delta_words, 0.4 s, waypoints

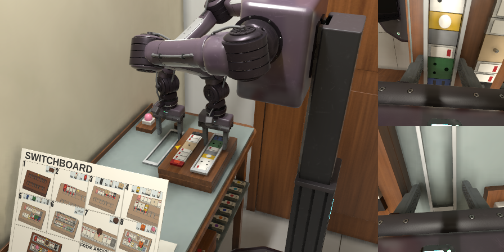R -82 880 1345, 0 100 -1, -92 0 39, 74. L 84 847 1227, 1 100 0, -92 1 38, 59. Base. Camera 935, -1 53 85, 100 1 0

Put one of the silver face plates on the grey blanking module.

R right 0 tipaway 0 L down 4 tipaway 0 close 10
